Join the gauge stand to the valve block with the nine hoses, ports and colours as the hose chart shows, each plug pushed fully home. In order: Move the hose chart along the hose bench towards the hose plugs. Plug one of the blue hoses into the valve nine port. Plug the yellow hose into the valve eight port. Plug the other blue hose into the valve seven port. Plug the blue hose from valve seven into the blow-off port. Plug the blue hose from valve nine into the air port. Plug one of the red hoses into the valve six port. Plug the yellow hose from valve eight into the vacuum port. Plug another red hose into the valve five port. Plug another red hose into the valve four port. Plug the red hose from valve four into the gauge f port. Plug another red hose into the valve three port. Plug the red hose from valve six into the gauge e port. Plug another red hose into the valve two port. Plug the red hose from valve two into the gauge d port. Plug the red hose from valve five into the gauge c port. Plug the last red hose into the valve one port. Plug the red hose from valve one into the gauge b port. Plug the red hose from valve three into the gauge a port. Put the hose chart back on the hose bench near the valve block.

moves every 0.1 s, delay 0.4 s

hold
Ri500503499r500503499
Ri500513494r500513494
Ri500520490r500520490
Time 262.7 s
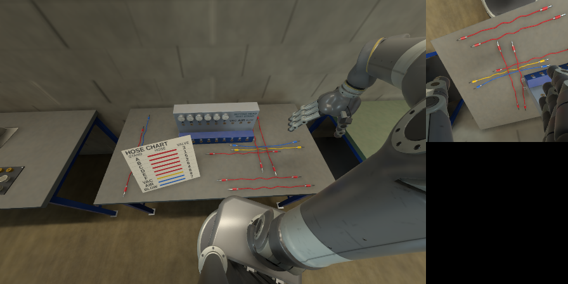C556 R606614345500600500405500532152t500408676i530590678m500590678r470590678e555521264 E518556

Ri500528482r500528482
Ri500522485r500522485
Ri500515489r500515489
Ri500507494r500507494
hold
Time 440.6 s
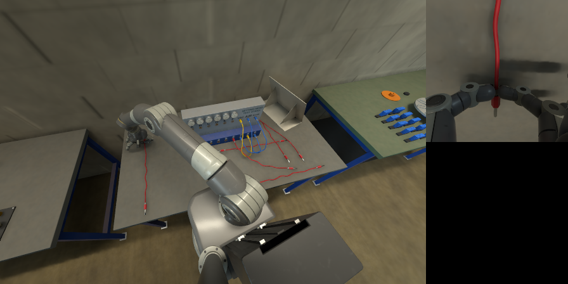C556 R375715393492599513403495476002t500485658i530614665m500511660r470616664e453596340 E476556

Rt500509495r500493504
R501499500t500510495i500494503m500486492r500494503
R506492500t500510494i500495503m500485491r500495503
R512484501i500495502r500496502
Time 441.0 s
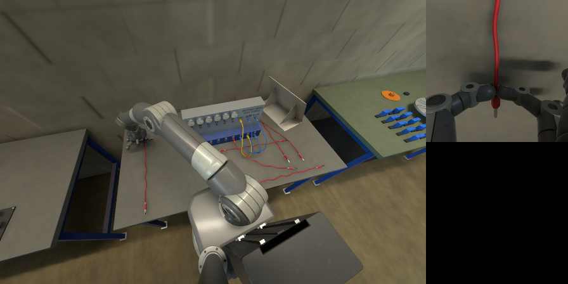C556 R375714393492599513403495476001t500485658i530608670m500510659r470607670e453595340 E476556

R520474502499501500500t500511494i500495502m500484491r500496502
R527467503499501499500
R533460504499501498500t500512493i500498501m500482489r500497501
R538454504499502498500m500481488
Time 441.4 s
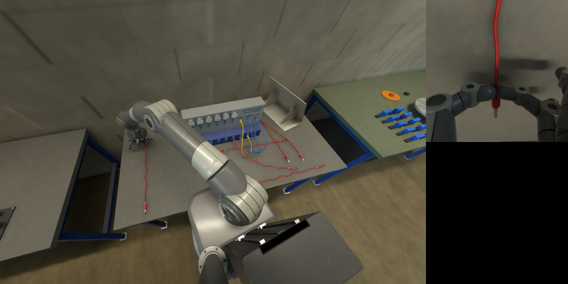C556 R377712393492599513403495476001t500486658i530601674m500510660r470600674e454593340 E476556

R539451505498502498500t500513492i500501500r500501500
R539450506498501497500i500503499m500480488r500504499
R538450506498500497500t500514491i500505498m500479487r500505498
R537449504498500498500i500505497m500479486r500504498
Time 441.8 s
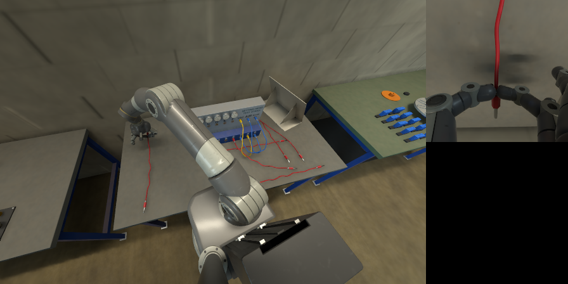C556 R389696395493599513403496477000t500486658i530596675m500510660r470596675e462577341 E476556

R539449503498500498500t500515491i500504498m500478486r500504498
R540451503498500498500t500515490i500503498m500477485r500503498
R542454501498500498500t500516490
R546457498497500498500
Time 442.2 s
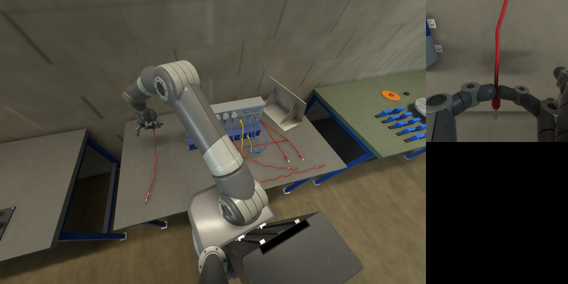C556 R406674397495599511402497478000t500486658i530600674m500509660r470600674e476558338 E476556

R550463495497500497500t500513492m500479486
R554470492497500497500t500511494i500502499m500482489r500502499
R557480488497500498500t500509495i500504498m500485491r500504498
R559491485497500498500t500506497i500506497m500489494r500506497
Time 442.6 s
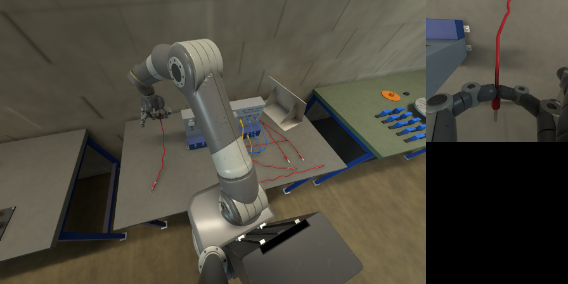C556 R424653397496599509403499478000t500487658i530603672m500509660r470603672e490543331 E476556

R560502482496500498500t500504498i500507496m500493496r500507496
R558511481496500497500i500506496m500492496r500506496
R556518480496500497500i500506496m500494497r500505496
R554524480496500498500i500505496r500505496
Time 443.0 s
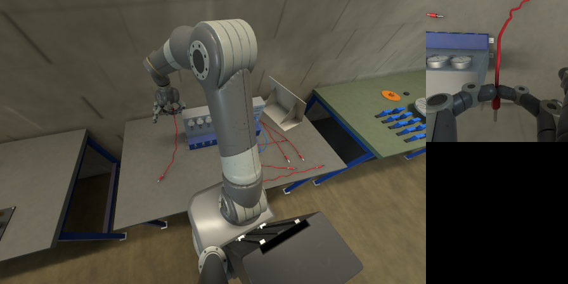C556 R448642393498600506403500477000t500487658i530606671m500509661r470606671e504532321 E476556

R552529480497500498500i500504497r500504497
R550532481497500498500
R547536482m500492496
R545539484498500498500
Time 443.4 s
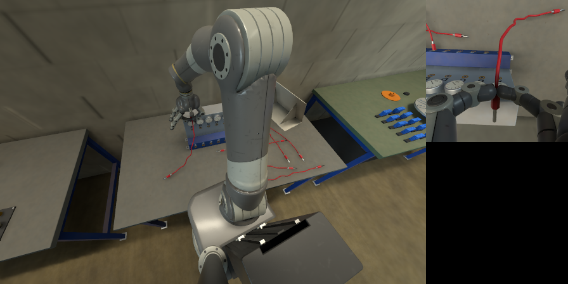C556 R474648384501600502403501477000t500487659i530613666m500510661r470613666e513526312 E476556

R544542486t500506497m500491495
R541544488499501499500t500506496i500499501m500490494r500499501
R539546491499501499500
R537549494500500498500t500507496i500498501m500488493r500498501
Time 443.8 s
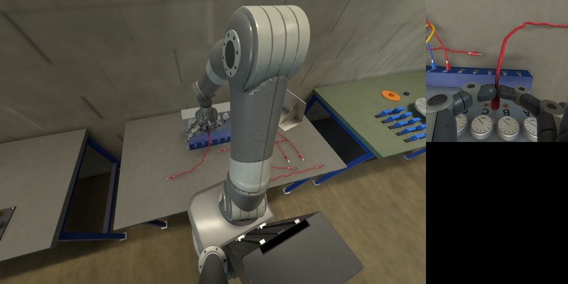C556 R495663376503600498403502477000t500487659i530616664m500510661r470616664e518526310 E476556

R534551498502500499500
R531552501503500499500t500508495i500498501m500487492r500498501
R525548507505500500500
R517541512507500500500t500509494i500498501m500486491r500499501
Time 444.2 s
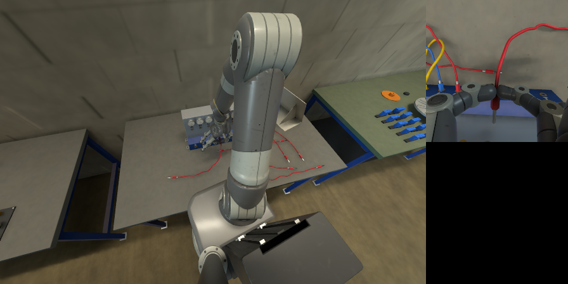C556 R513684371504600496403503477000t500487659i530615665m500510661r470615665e522530321 E476556

R510531514507500500500
R505522513507500500500t500510494i500498502m500484490r500498502
R503513511506500500500
R501506508504500500500t500511493i500498502m500483489r500497502
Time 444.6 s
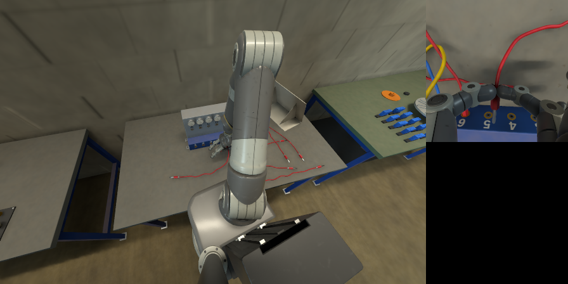C556 R526706373505600500403504478000t500487659i530613666m500510661r470613666e525542339 E476556

R499502504
Rt500512493i500498501m500481488
hold
Rt500513492i500498501m500480487r500499501
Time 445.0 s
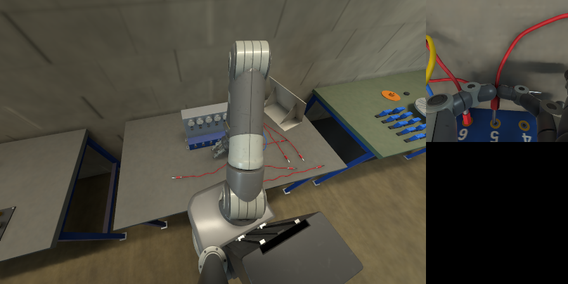C556 R528715378504600508402506479000t500487659i530611667m500510661r470612667e524550347 E476556

R500501501499500500500i500498501m500479486r500498501
R499503505492498500500t500514491i500497502m500478485r500496502
R498504510486497500500i500495503r500495503
R498502511489498500500i500493504m500477484r500493504
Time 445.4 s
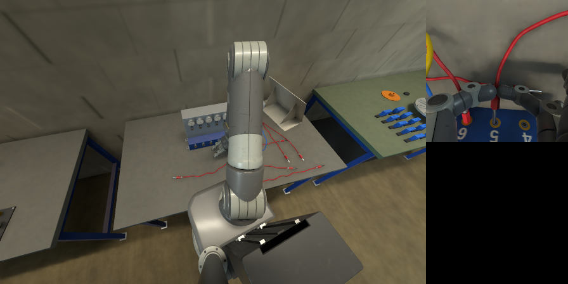C556 R528715379504599509403506479000t500487659i530609669m500510661r470609668e523550348 E476556

R498500508i500492504m500478485r500492504
R498499504500500501500t500513492i500493504m500479487
R499498503503498501500t500512492i500494503m500480487r500494503
R500495503508495501500m500481487
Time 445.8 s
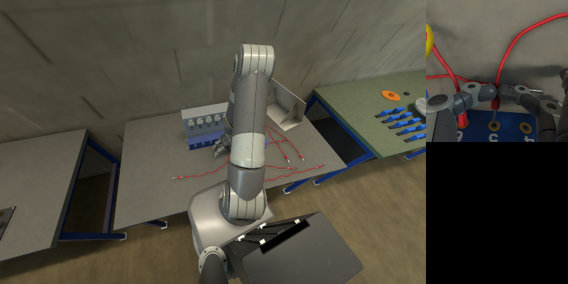C556 R527716381504600497403504475000t500487659i530605671m500510661r470605671e528553350 E476556

R499492502513492502500t500512493i500497501m500481488r500497502
R498493501515491503500t500511493
R499495502515490503500
R499497504512492503500t500512492r500499500
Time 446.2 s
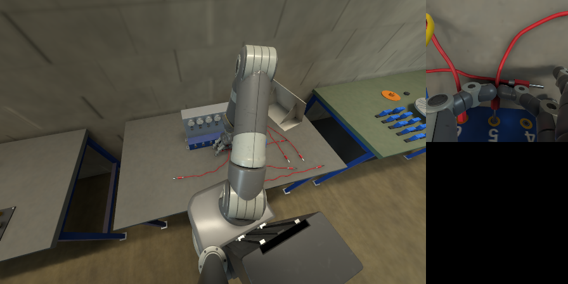C557 R527716383504600498404503473000t500487659i530597675m500510661r470597675e530554351 E476556

R497498505508495502500m500482489
R497499510505497501500
R495500514
R494499517
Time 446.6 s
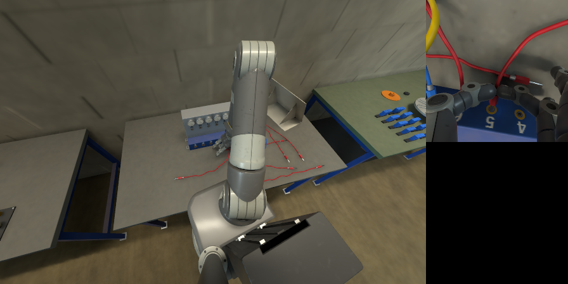C556 R527714384499598519408506461000t500486660i530595676m500509661r470595676e527550347 E476556

R494498517
R494498520
R494498520
R495498514
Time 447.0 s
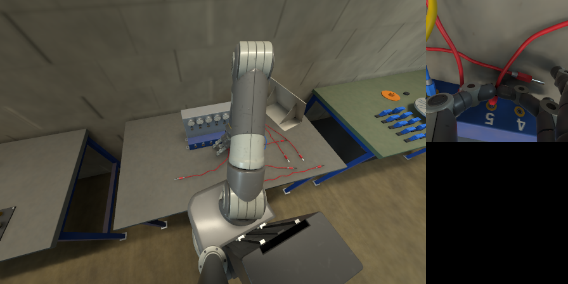C556 R526714386497597523409507460000t500486660i530595676m500509661r470594676e526550348 E476556

hold
R497498509
R498499505
R498499504
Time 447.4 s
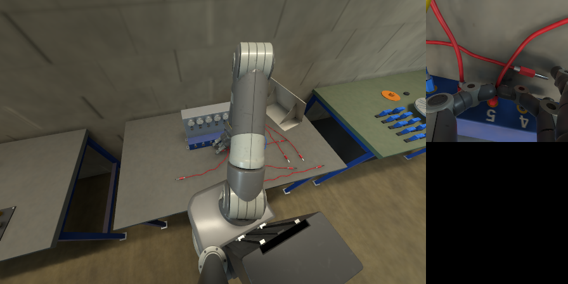C556 R526714389497597523409507460000t500486660i530595676m500509661r470594676e526551349 E476556

hold
hold
Rt500511492i500503499m500484490r500503499
Rt500505495i500514493m500493494r500514493
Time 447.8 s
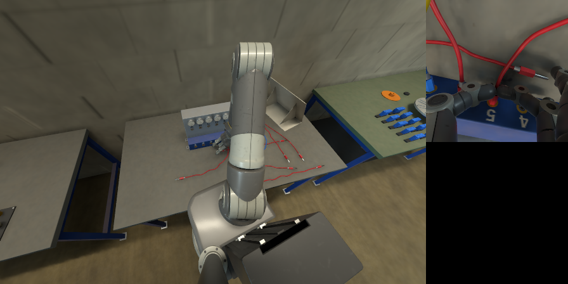C556 R526714389497597524409507460000t500486660i530595676m500509661r470594676e526551349 E476556

Rt500497497i500522487m500504498r500522488
Rt500495498i500521487m500508499r500521487
Rt500495498i500516489m500509500r500515489
Rt500495499i500511491m500506501
Rt500495499m500502500r500505496
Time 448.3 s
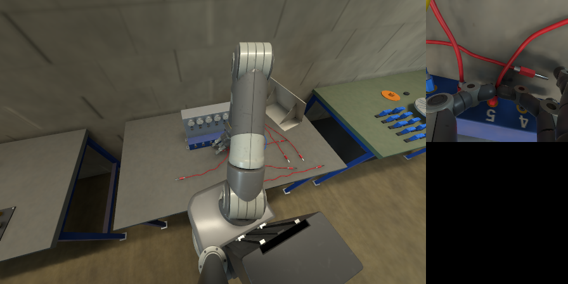C556 R526714389497597524409507459000t500486660i530602673m500509661r470602673e526551349 E476556

Rt500496500r500505496
R500498504r500505496
R501497499t500500501r500504496
R501492497t500502501
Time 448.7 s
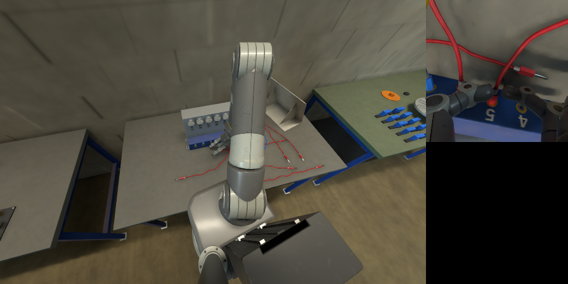C556 R525714389496597524409507459012t500482657i530622660m500518660r470618663e526551349 E476556

R501489497t500502501r500502498
R501485493498502500500
R502479488496506499500
R504472485495510499500t500495500m500505500
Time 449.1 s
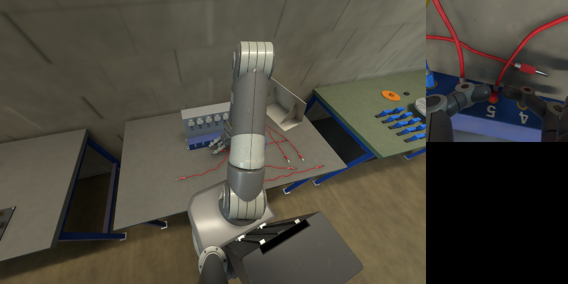C556 R525713390496597524409507459015t500479657i530622659m500517660r470623658e526551348 E476556

R506465483494513499500
R514460484494517499500m500504500
R523459485495520500500
R530461487496523501500
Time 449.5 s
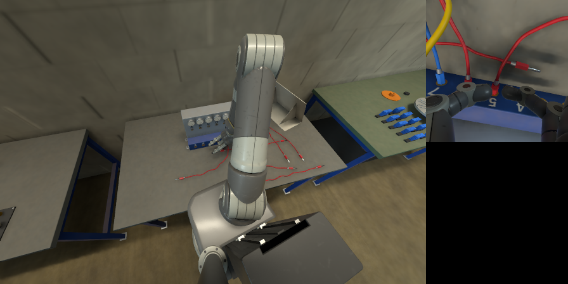C556 R526705386499598521407506464013t500481658i530622659m500517660r470625657e528544342 E476556

R536466490497525502500
R540471492498526502500
R541476493499527501500
R541480494500528501500
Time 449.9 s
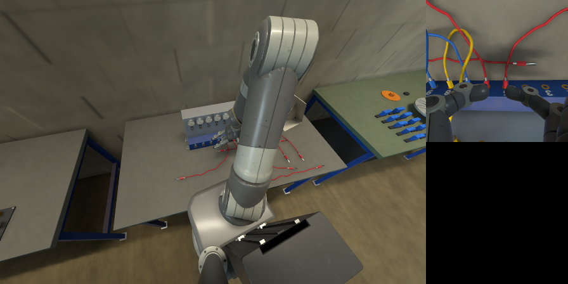C556 R534687379504599514401505490022t500476658i530622659m500522660r470625657e532533325 E476556

R541482495500528501500
R541485495500528500500
R540488495500528500500
R541491496500529500500
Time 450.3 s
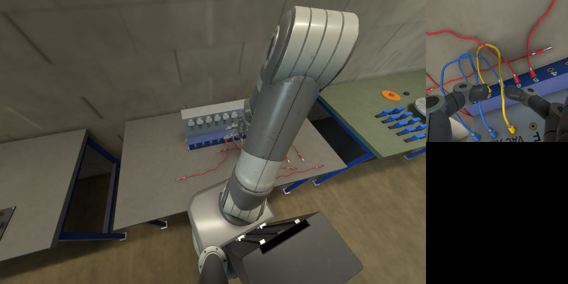C556 R551675375506599511405503530023t500476658i530622659m500522660r470625657e536527312 E476556

R541493497500529500500
R541497497500529500500
R541500497500529499500
R542503498501528499500
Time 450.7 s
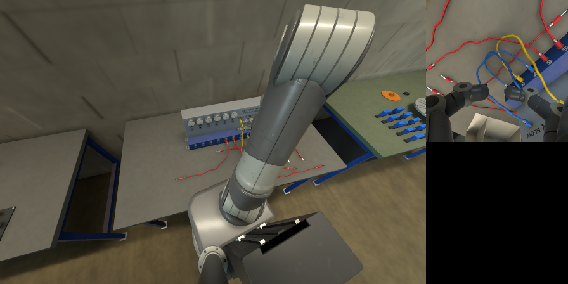C556 R569669373509599508427501568023t500476658i530622659m500522660r470625657e537525308 E476556

R542506499501528499500
R543510499501528500500
R542513500501528500500
R542516501501527499500
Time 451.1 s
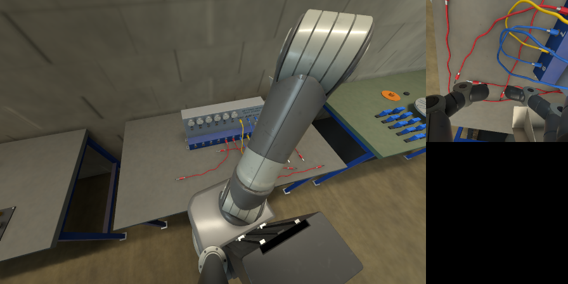C556 R588668371511599504464501593023t500476658i530622659m500522660r470625657e541527311 E476556

R543518501501527499500
R543520501501527500500
R543522501502526501500
R542523502503526501500
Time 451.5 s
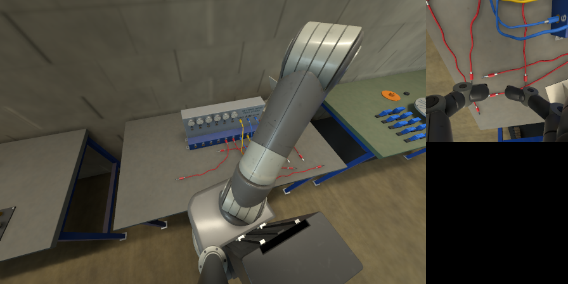C556 R607673371512599500507499600023t500476658i530622659m500522660r470625657e548533320 E476556

R541525502503526501500
R537527502504527501500
R535529501505527501500
R531528500504525501500
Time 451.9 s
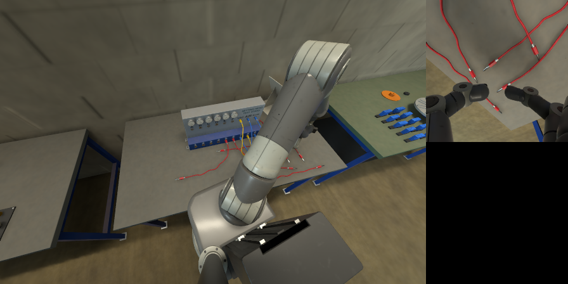C556 R626682371510599496548499588023t500476658i530622659m500522660r470625657e559544331 E476556

R525526500504522500500
R520523500504519500500
R516518499503515500500
R511513500503511500500
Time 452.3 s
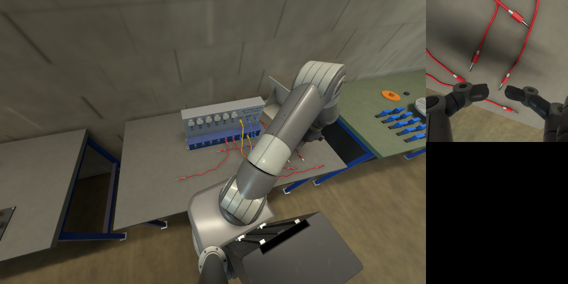C556 R642694372506600498579497561023t500476658i530622659m500522660r470625657e571558338 E476556

R507509501502508499500
R504505500501504499500
hold
hold
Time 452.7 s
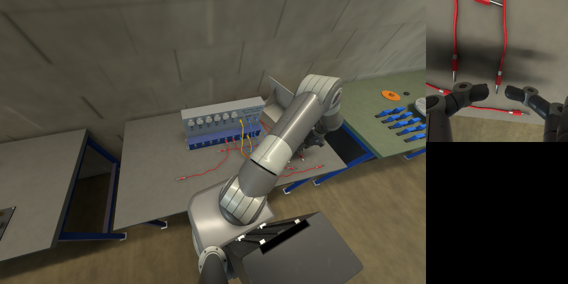C556 R651704372504600500593496537023t500476658i530622659m500522660r470625657e579569341 E476556

R500499500500500500500
hold
hold
R500506500500501500500t500502499i500502498m500498499r500499501
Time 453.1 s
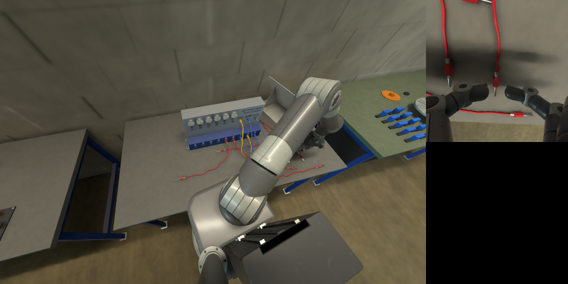C556 R652706372505600501595495531023t500476658i530622659m500522660r470625657e580572342 E476556

R500512501t500507498i500499500m500491496r500495504
R501518501500501500500t500503500i500502498m500497499r500499501
R501521501t500507498i500501499m500490496r500495504
R501522501501501500500t500499500i500505495m500500501r500502498
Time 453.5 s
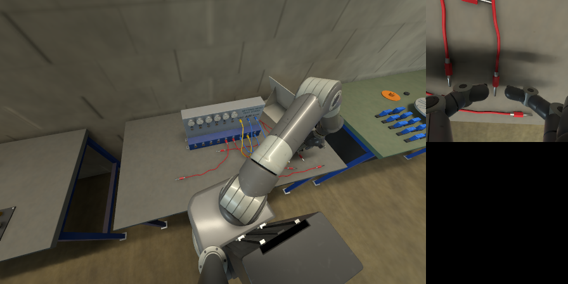C556 R653706372505600501595495531023t500476658i530622659m500522660r470625657e580572342 E476556

R501521501t500504498i500502498m500493497r500497503
R501518500t500498501i500505496m500505503r500504497
R500515500t500498502i500503497
R500510500i500505496
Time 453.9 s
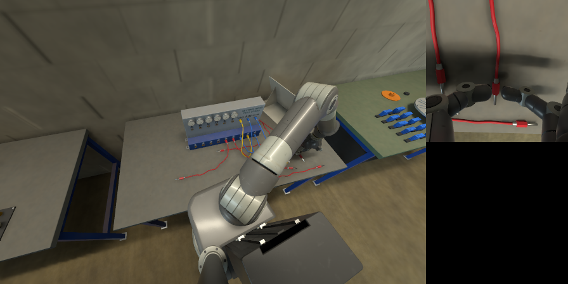C556 R653714373505600501595495530010t500481656i530619662m500515657r470621660e582577343 E476556

R500507500i500505496
R500503500
hold
R500502500t500504501m500496501
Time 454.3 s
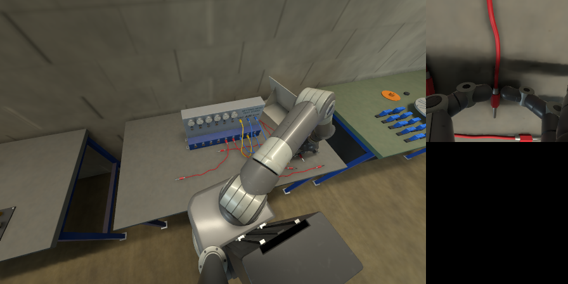C556 R653722373505600502596495529013t500480657i530619662m500517659r470624658e585583344 E476556

Rt500505501
Rm500495500
Rt500504501m500494500
Rm500495500
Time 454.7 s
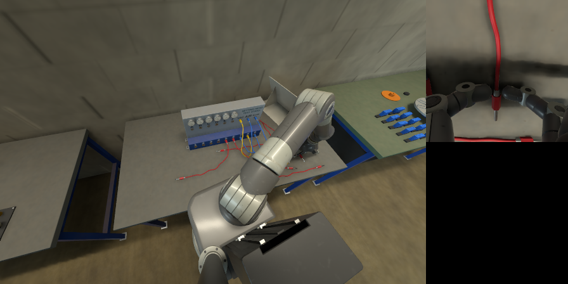C556 R653723373505600502596495529015t500480657i530624658m500518660r470625657e586584344 E476556

Rt500499501m500498500
Rt500506496i500498502m500487492r500498501
Rt500514491i500494505m500475483r500495504
Rt500520486i500493506m500467474r500492506
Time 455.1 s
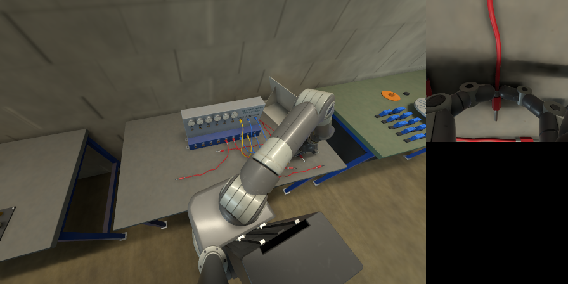C556 R653723373505600502596495529004t500485657i530624657m500513661r470625657e586584344 E476556

R500498500t500520487i500492506r500492506
R500495500i500492506m500469476r500492506
R500491500t500518489i500492506m500471479r500492505
R500487500t500515491i500492505m500475483r500492505
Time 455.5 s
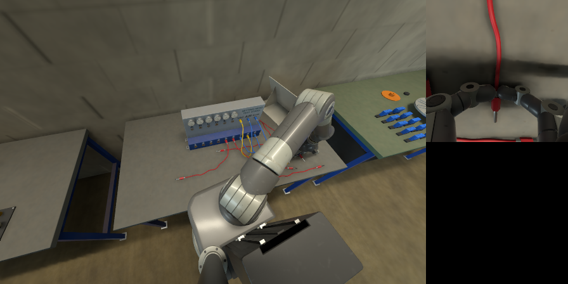C556 R653723373505600502596495529000t500486656i530621660m500510659r470621660e586584344 E476556

R499486499t500514492i500492505m500477484r500492505
R499487499i500492505m500476484r500492505
R500489500i500492505r500492505
R501492500t500514492m500478486r500492504
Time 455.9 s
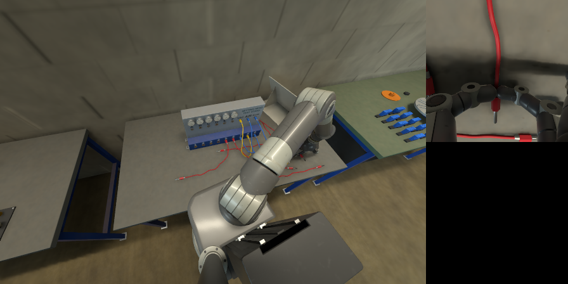C556 R653720373505600502596495529000t500487656i530612667m500509659r470611667e585583344 E476556

R500496500t500512493i500498501m500481488r500495503
Rt500510495i500502499m500485491r500501500
Rt500508496i500504497m500488493r500505497
Rt500506497i500506496m500492495r500508496
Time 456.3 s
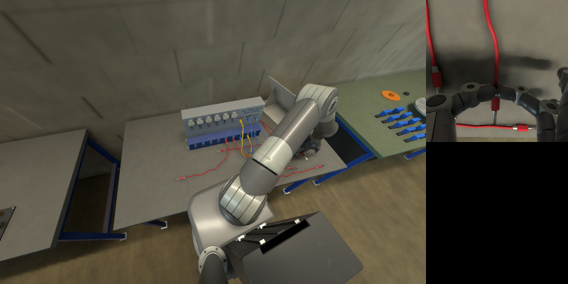C556 R653715373505600502596495529000t500486658i530602673m500509660r470602672e583578343 E476556

Rt500504498i500508494m500494497r500510494
Ri500509494r500510494
R500498500i500508495r500508495
R496491500498501499500i500507496r500506496
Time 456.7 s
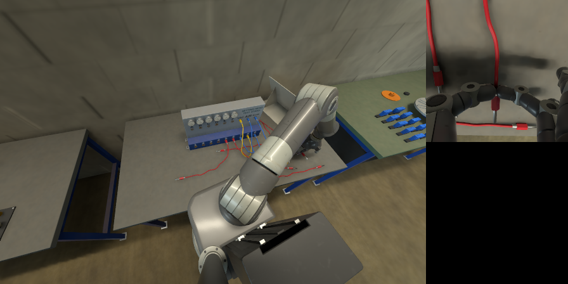C556 R653714373505600502596495529000t500486658i530603673m500509661r470602673e583578343 E476556

R492482501496501499500r500504497
R490470505496499499500i500502498
R490461507496497499500i500501499
R491451511496494500500r500501499
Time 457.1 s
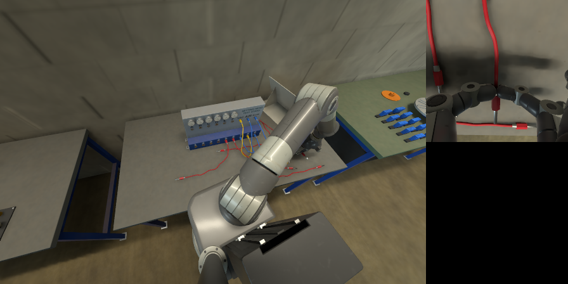C556 R653714373505600502596495529000t500486658i530613666m500509661r470614666e583578343 E476556

R492443515497491500500r500501499
R493440518498488501500
R494440518499486501500
R494441518499484501500
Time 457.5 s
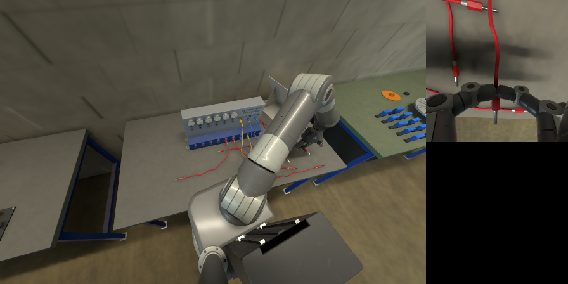C556 R649699375507600496595495532000t500486658i530616664m500509661r470616664e575570345 E476556

R493441517500483502500
R491441517500482502500
R490441515501481502500
R488442514501480502500t500505497i500499501m500492495r500499501
